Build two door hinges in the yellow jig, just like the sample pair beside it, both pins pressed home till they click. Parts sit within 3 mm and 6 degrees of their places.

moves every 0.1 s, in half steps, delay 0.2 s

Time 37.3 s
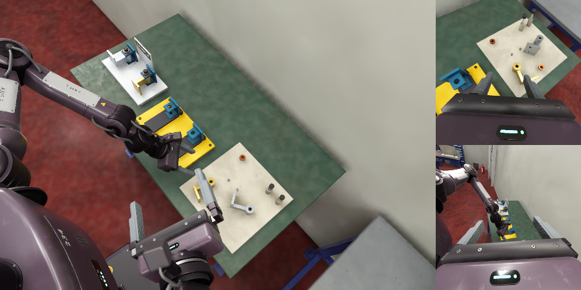C564 R485620282472536589587470539110e540650188 L489731337565576502503500400070e381643364

L501534440500462500500e596550498
L504548454500470500500
L506550475502482500500
L505542494
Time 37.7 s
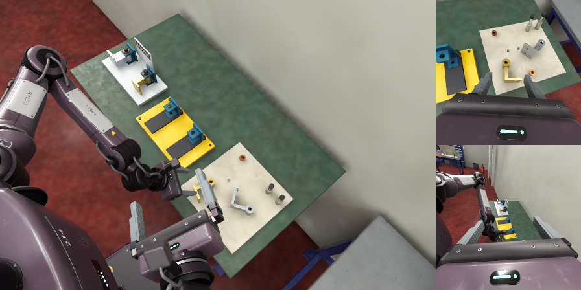C564 R485620282472536589587470539110e540650188 L489735321561576523535500406070e400651365

L500524500
L498506500
hold
hold
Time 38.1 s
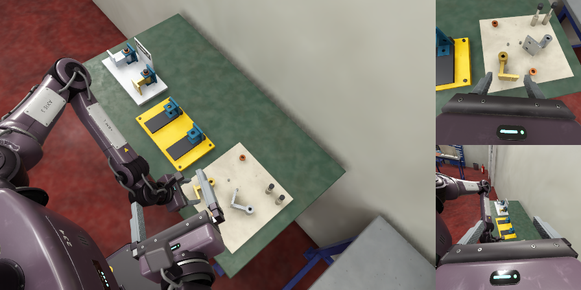C564 R486620282472536589587470539110e540650188 L490744318559576528543500410070e409657363

L504514502
L512530505
L514540505500502500500
L514542505498504498500
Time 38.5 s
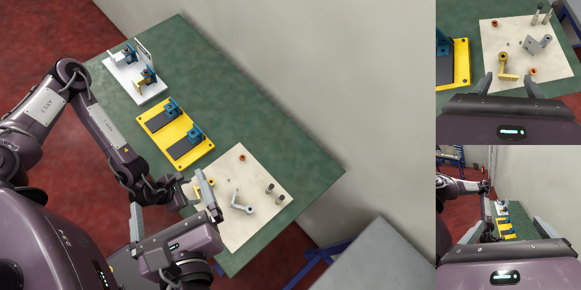C564 R485620282472536589587470539110e540650188 L491746318559575528542500409070e410657363

L510536505
L506528504
L500516500
hold
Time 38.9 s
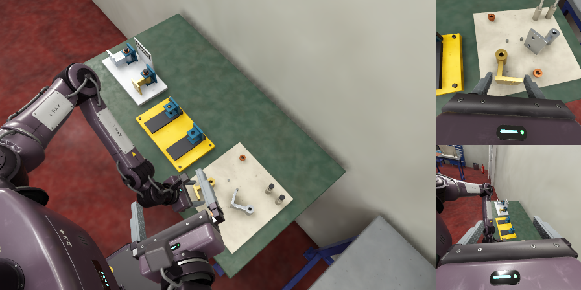C564 R485620282472536589587470539110e540650188 L495754320560575527541499409070e415659361

hold
L498498500500500500460
L498498500500500500460
L498498500500500500460
hold
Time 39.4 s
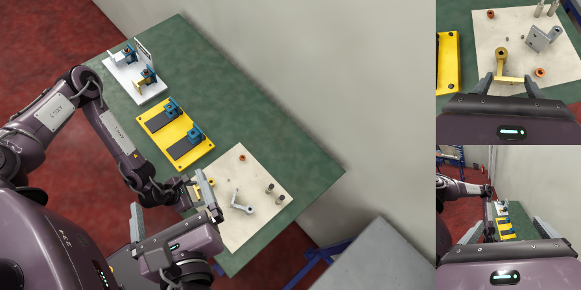C564 R485620282472536589587470539110e540650188 L495756320560575526541499409070e416660361

L498500498502500500460
L498500498502500500460
L498500498500500500490
L498500498500500500490
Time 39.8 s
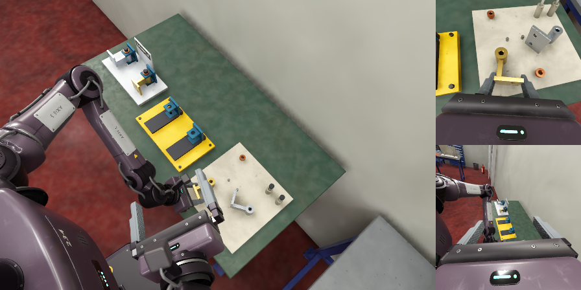C564 R485620282472536589587470539110e540650188 L495756320560575527541500409054e416660361

L498500498500500500490
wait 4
L498488500
L494476504500498500500
L484470523500494498500
L467472543502490498500
L453470562502486498500
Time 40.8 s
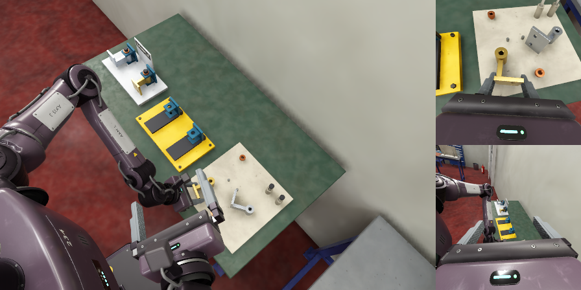C564 R486620282472536589587470539110e540650188 L494755321559576527541500409054e414659361

L446470573502482498500e417478511
L447474570502482498500
L453476562502484498500
L460482555502486500500e435490495
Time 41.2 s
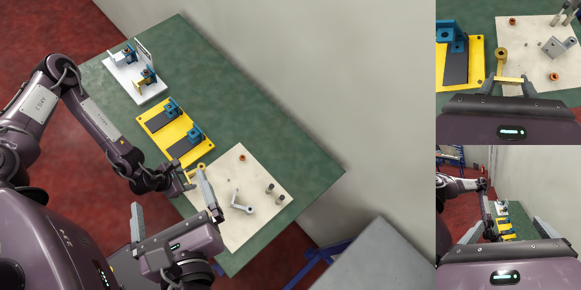C564 R485620282472536589587470539110e540650188 L485749333557576533550499414054e400654364

L462488555502486500500e439496491
L464498557502486500500
L470506555502488498500
L483520541502492498500
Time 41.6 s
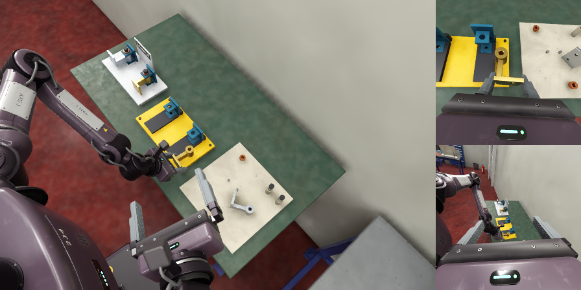C564 R485620282472536589587470539110e540650188 L476746347552576539560500420054e385651364

L496526522
L501516508502498500500
L502502500
hold
